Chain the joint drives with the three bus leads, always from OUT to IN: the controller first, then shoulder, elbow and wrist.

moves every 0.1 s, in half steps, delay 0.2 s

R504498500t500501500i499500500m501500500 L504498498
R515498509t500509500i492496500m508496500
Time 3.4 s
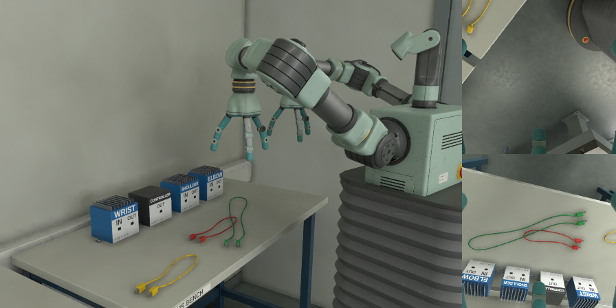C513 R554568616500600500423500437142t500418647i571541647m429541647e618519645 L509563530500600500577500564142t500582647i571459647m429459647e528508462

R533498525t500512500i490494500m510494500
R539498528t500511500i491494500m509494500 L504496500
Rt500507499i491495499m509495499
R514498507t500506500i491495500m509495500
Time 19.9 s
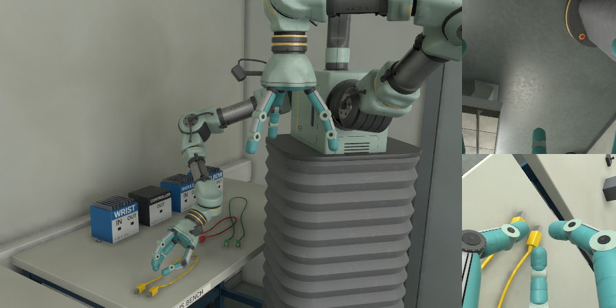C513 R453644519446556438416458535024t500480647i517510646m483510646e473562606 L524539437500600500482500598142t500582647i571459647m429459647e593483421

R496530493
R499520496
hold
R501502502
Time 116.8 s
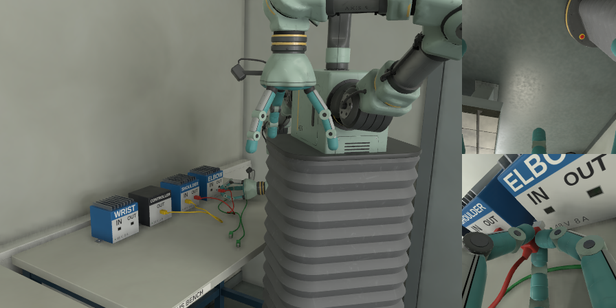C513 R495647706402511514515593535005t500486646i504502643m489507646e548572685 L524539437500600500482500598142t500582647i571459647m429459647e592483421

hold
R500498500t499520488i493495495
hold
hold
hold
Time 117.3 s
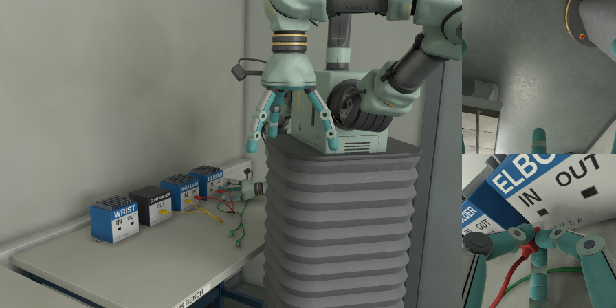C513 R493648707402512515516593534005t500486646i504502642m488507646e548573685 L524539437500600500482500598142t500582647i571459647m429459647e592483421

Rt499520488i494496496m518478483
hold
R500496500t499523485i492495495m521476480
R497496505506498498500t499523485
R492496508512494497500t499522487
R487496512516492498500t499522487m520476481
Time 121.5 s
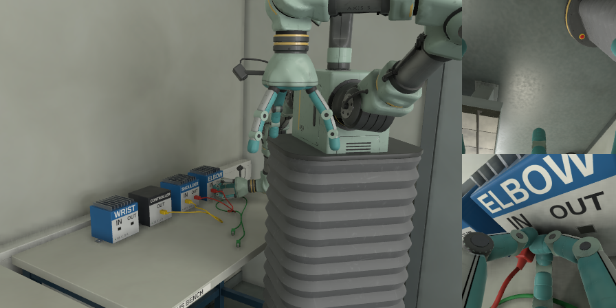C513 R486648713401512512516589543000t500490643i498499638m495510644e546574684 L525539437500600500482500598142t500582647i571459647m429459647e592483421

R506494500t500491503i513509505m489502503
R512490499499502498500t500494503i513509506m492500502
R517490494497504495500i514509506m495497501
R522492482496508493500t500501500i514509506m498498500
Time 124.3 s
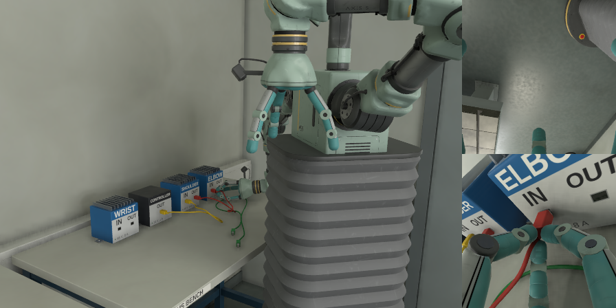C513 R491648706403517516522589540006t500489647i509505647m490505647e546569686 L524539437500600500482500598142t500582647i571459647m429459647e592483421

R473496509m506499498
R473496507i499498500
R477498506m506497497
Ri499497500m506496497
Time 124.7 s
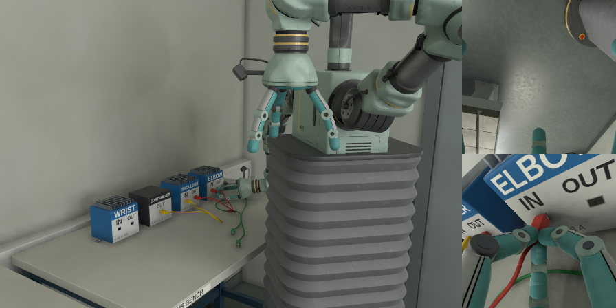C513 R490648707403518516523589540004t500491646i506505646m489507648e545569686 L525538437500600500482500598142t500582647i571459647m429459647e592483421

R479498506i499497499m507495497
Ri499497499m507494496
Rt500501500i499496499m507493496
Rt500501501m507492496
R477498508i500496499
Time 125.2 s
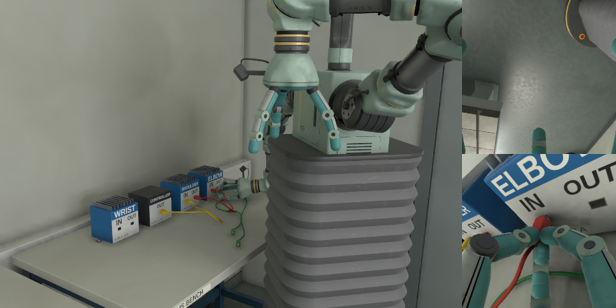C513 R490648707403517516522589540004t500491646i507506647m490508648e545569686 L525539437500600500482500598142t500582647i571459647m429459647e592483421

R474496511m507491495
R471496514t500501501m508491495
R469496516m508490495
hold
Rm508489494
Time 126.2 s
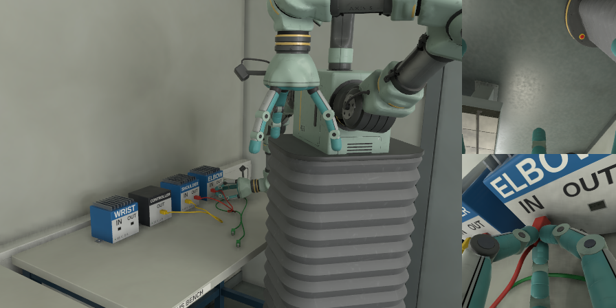C513 R489648708403518515522589540005t500491646i509504647m490507648e545569686 L525539437500600500482500598142t500582647i571459647m429459647e592483421

R495496497m510487492
R506496490
R511496485m510486492
R511496487
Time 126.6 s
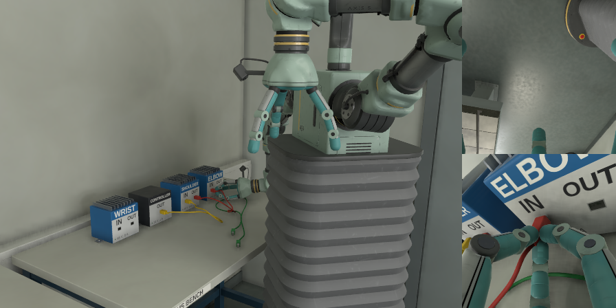C513 R490648708403517515522589540005t500491647i509504647m491507647e545569686 L525538437500600500482500598142t500582647i571459647m429459647e592483421

Ri497499499
Ri497500499
Rt500504498m507488493
Ri499501500
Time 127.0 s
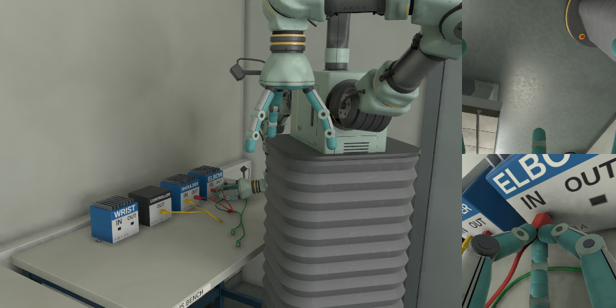C513 R490648707403517516522589540003t500488649i508503646m494504646e545568687 L524538438500600500482500598142t500582647i571459647m429459647e592483421

Rt500500497i504504500m501492494
R501496496t500493497i509507501m494496496
R499496496t500493496i508506500m491497496
R499496498t500493498m491500499
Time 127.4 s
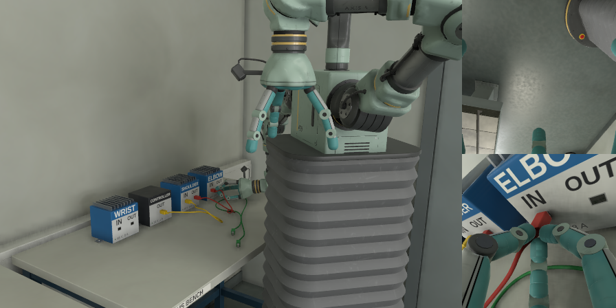C513 R491648707403517516522589540005t500486648i510505646m494503644e546568687 L524538438500600500482500598142t500582647i571459647m429459647e592483421

R504496501t500497500m492503501
R519494503t500500501m495508504
R535494507t500501501m498508504
R552490509t500501501m499506504
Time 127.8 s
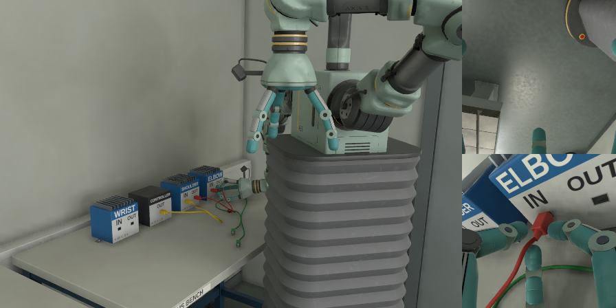C513 R491648706403517516522589540022t500479645i517510646m484502642e546568687 L524539437500600500482500598142t500582647i571459647m429459647e592483421

R563488513
R574484516m500501501
R583478518502496501500
R585460517511486503500
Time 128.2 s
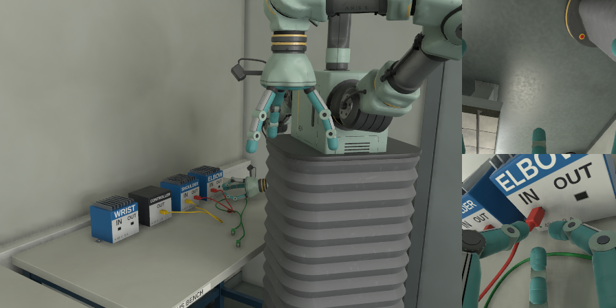C513 R499646708403517516522589540024t500480646i517510647m482510647e548568687 L524539438500600500482500598142t500582647i571459647m429459647e592483421

R579442509520472507500
R560424491530458513500
R538422465535450516500
R519434437538444517500
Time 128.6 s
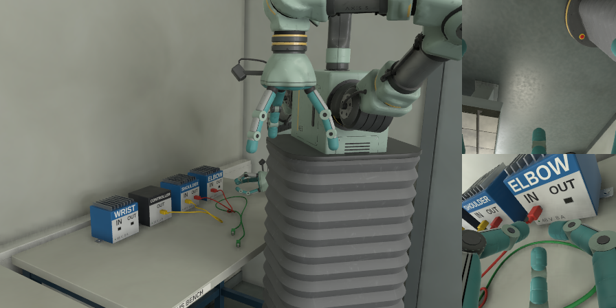C513 R513639710401514507516586548024t500480646i517510647m482510647e553566689 L524539437500600500482500598142t500582647i571459647m429459647e592483421

R507452414538444519500
R501472399539444521500
R499482393539444521500
R497488391539444523500
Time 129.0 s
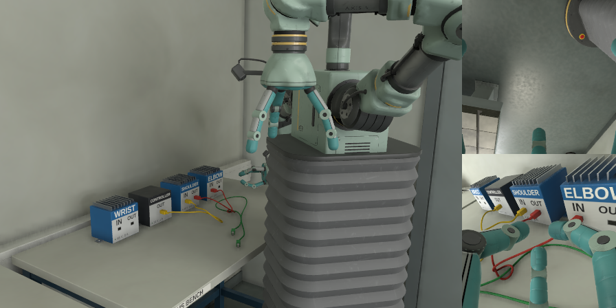C513 R516629699403507478490574567024t500480646i517510647m482510647e555561690 L524539438500600500482500598142t500582647i571459647m429459647e592483421

R496492389537446523500
R496496389537448523500
R496500387537450523500
R494502390537452523500
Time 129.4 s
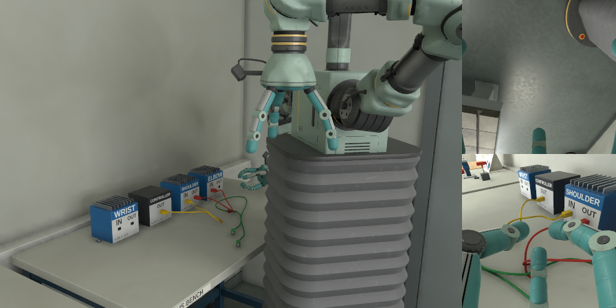C513 R516627680414503450459554573024t500480646i517510647m482510647e554559691 L524539437500600500482500598142t500582647i571459647m429459647e592483421

R494504388537454523500
R494504388537456523500
R494504388537458523500
R494508388537460522500
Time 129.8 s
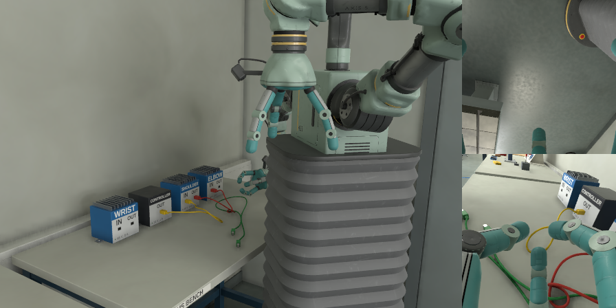C513 R515628660430505429434531568024t500480646i517510647m482510647e550556691 L524539437500600500482500598142t500582647i571459647m429459647e592483421

R494510388537464522500
R494512388537466522500
R494512388537468523500
R494514390537468522500
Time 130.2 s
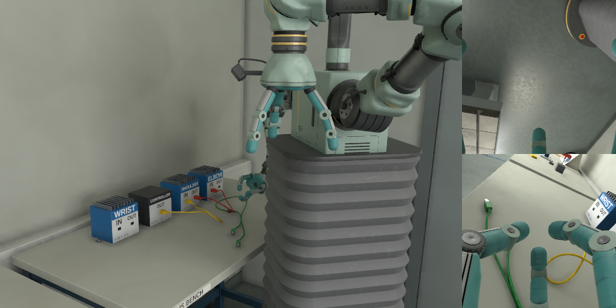C513 R514630641446514417417508555024t500480646i517510647m482510647e546552692 L524539437500600500482500598142t500582647i571459647m429459647e592483421

R494518390539470521500
R496522389538472519500
R497526393539474521500
R497532400538476519500
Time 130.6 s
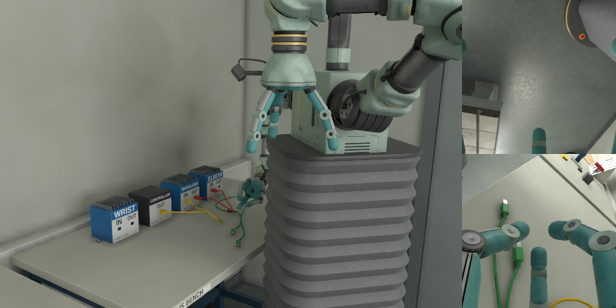C513 R513633622459526413409486539024t500480646i517510647m482510647e544550692 L524539437500600500482500598142t500582647i571459647m429459647e592483421

R498536414540478519500
R497538433541478516500e491530490
R501536454539480515500e496526491
R502530475534482512500e498518494
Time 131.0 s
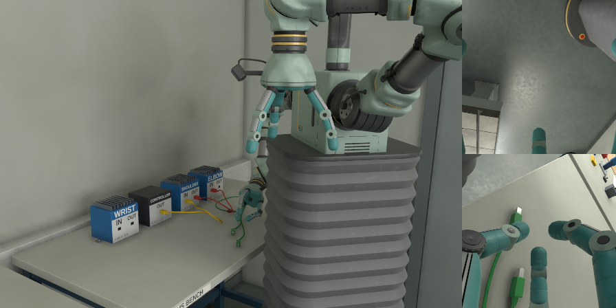C513 R513640605467541415407468521024t500480646i517510647m482510647e543555691 L524539437500600500482500598142t500582647i571459647m429459647e592483421

R503522487527486509500
R503512495
hold
hold
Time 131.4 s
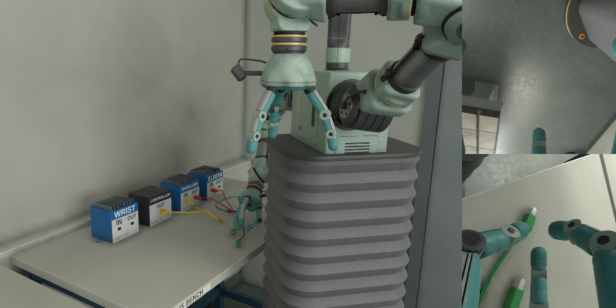C513 R512645600472555422409459504024t500480646i517510647m482510647e543559690 L524539437500600500482500598142t500582647i571459647m429459647e592483421

hold
R495506487
R489514474
R484524463
R484530463
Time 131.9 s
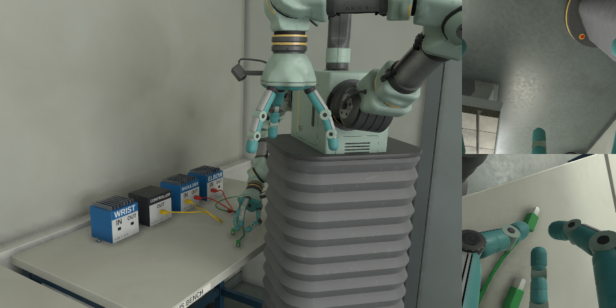C513 R512646600472556422409459503024t500480646i517510647m482510647e543560689 L524539437500600500482500598142t500582647i571459647m429459647e592483421

R486532469
R490530478501498502500
R495524487
R498516494
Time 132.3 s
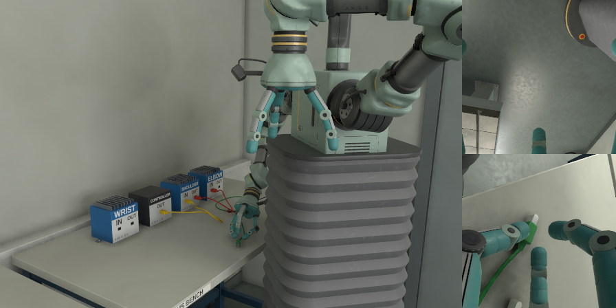C513 R509651594472556422409459503024t500480646i517510647m482510647e543568686 L524539437500600500482500598142t500582647i571459647m429459647e592483421

R500508500
R502504501
hold
hold
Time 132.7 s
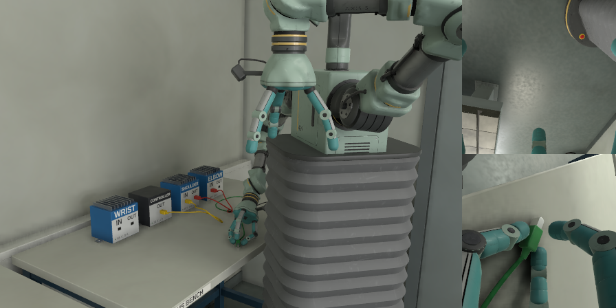C513 R508655592472556422409458502024t500480646i517510647m482510647e542572684 L524539437500600500482500598142t500582647i571459647m429459647e592483421

Rt500503500i496498500m504498500
Rt500504500m504497500
R502500499t500504500i496498500m505497500
Rt500504500i496497500m505497500
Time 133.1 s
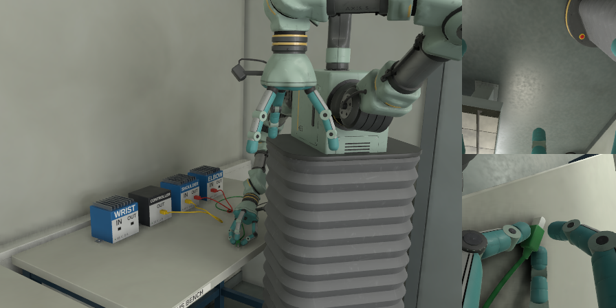C513 R509655592472556422409458502020t500482646i515509647m484509647e542572684 L524539437500600500482500598142t500582647i571459647m429459647e592483421

Rt500499500i496497500m500500499
Ri496497500
Rt500507497i492496495m511493494
Rt500515493i485492489m520488489
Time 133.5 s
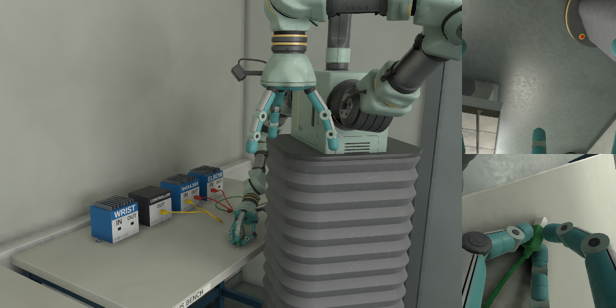C513 R509655592472556422409458502014t500484647i511506647m486509647e542572684 L524539437500600500482500598142t500582647i571459647m429459647e592483421

Rt500515493
Ri490494493m516488490
R501500502t500515492i489493492m517486488
R501502502t500517491i487492491m519484486
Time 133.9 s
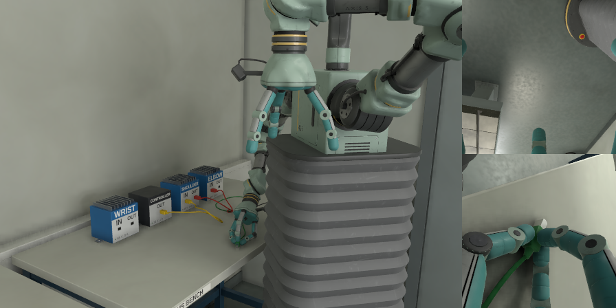C513 R509655592472556422409458502007t500486646i506503643m490509646e542572684 L524539437500600500482500598142t500582647i571459647m429459647e592483421

Rt500517490i486491490m520483485
Rt500518490i485491489m521483484
Rm520483484
hold
hold
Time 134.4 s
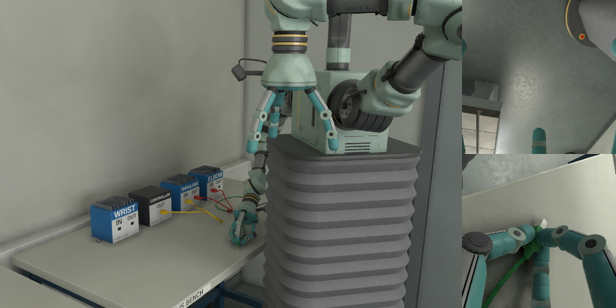C513 R509655592472556422409458502006t500486646i506503643m490509646e542572684 L524539437500600500482500598142t500582647i571459647m429459647e592483421

hold
Ri486491490m520482484
R502500501
R502498501
R502494501
R502490501t500519489m519481484
R503478503i488491491
R506466509499502498500
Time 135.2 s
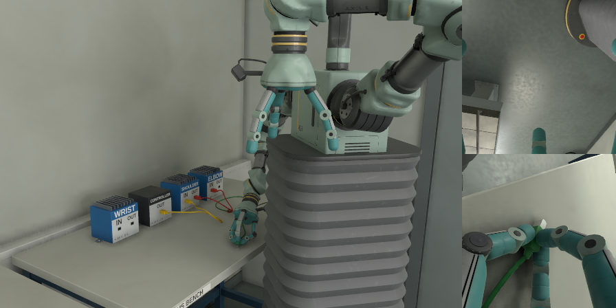C513 R509655592472556422409458502005t500486646i505503643m490508646e542572684 L524539437500600500482500598142t500582647i571459647m429459647e592483421

R514446521495508495500
R524434537489516490500
R538430560481526484500i489492492m519480484
R548438581478534481500
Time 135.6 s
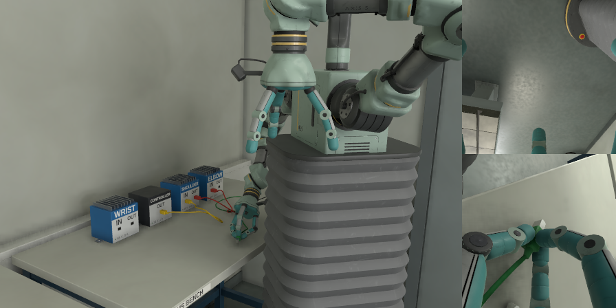C513 R510649594471555422409460505005t500486646i505502643m490508646e544568686 L524539437500600500482500598142t500582647i571459647m429459647e592483421

R554452596474540478500
R556466603474542480500
R555478608472542480500i490493493
R554486612473542482500
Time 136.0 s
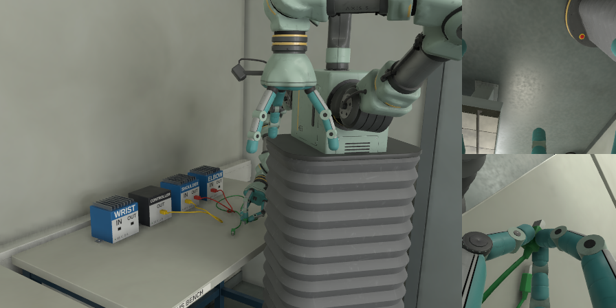C513 R517639608462550422408473528005t500486646i505502643m490508646e546553692 L524539437500600500482500598142t500582647i571459647m429459647e592483421

R552490613471544483500
R549494616469544485500
R544494615470546487500t500520488i491493494m519479483
R540496616468546490500
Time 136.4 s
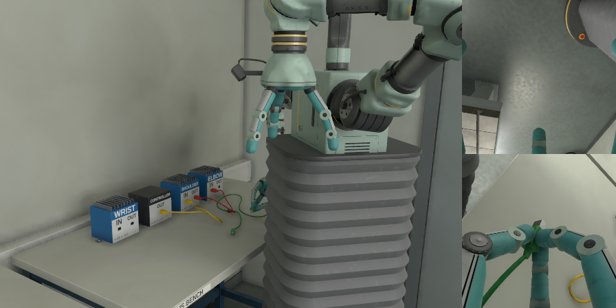C513 R525636627448542426416489553005t500486646i505502643m490508646e547546693 L524539437500600500482500598142t500582647i571459647m429459647e592483421

R536496615468546490500
R531496618467546492500
R522496618465546493500i492494495
R517496620464548495500
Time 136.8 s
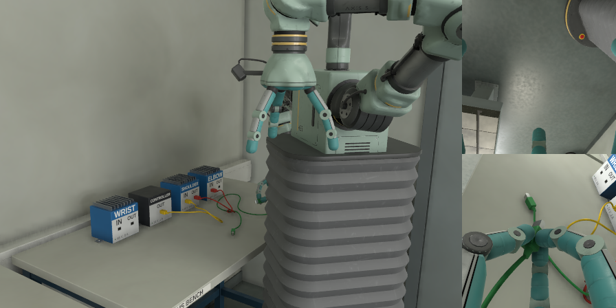C513 R531635647432534435433506574005t500486646i504502643m490507646e551548693 L524539437500600500482500598142t500582647i571459647m429459647e592483421

R508498618462548495500
R500498618462548497500
R489500617458548498500
R478502615456548499500i493494496m519478483
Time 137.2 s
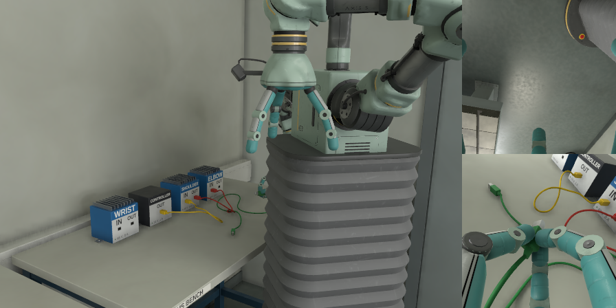C513 R533635668417524449455526585005t500486646i504502643m490507646e558554693 L524539437500600500482500598142t500582647i571459647m429459647e592483421

R465506612454548499500
R454508609452546500500
R444512601450546499500
R434518596450546499500
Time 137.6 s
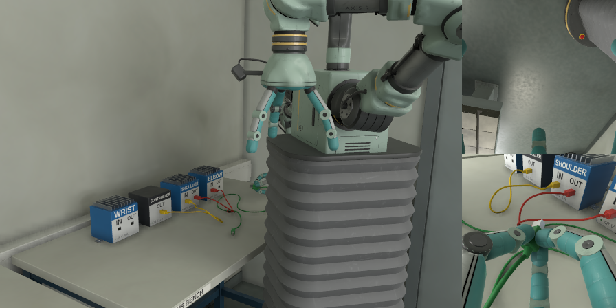C513 R529635688406515468479549585005t500486646i504502643m489507646e563561690 L524539437500600500482500598142t500582647i571459647m429459647e592483421

R426526589448546499500i494495496
R420530583446546500500
R422536572444544498500
R425538563443542496500
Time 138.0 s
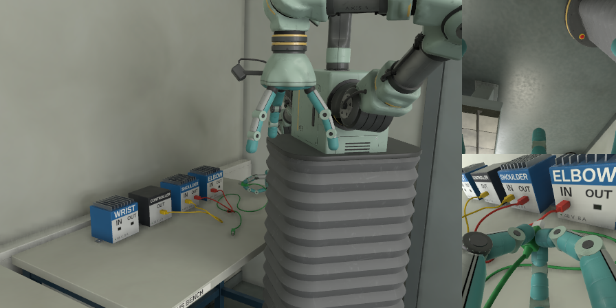C513 R518639705401509490499572569005t500486646i504502643m489507646e562568688 L524539437500600500482500598142t500582647i571459647m429459647e592483421

R434538550450538497500t500521487i495495496m519478482
R446534539458532496500
R461524527475520498500
R475516517
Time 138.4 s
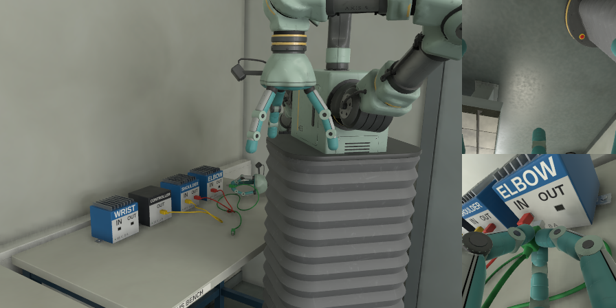C513 R506645716401510510513590542005t500486646i504502643m489507646e558574685 L524539438500600500482500598142t500582647i571459647m429459647e592483421

R488508509i496496497m518477482
hold
R500498500499500498500
hold
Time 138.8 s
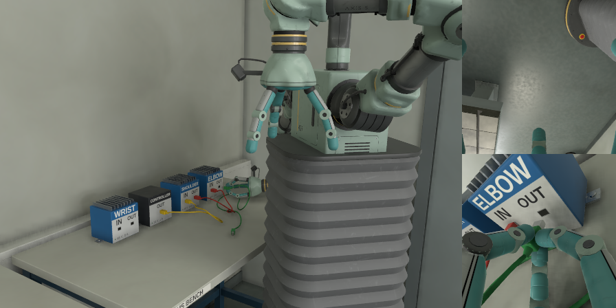C513 R501648719402511515516593533005t500486646i505502643m489507646e556577683 L524539437500600500482500598142t500582647i571459647m429459647e592483421

hold
R502498499
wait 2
R499498502504500501500t500523486m520476481
R493498506510498499500t500523485i495495497m520476480
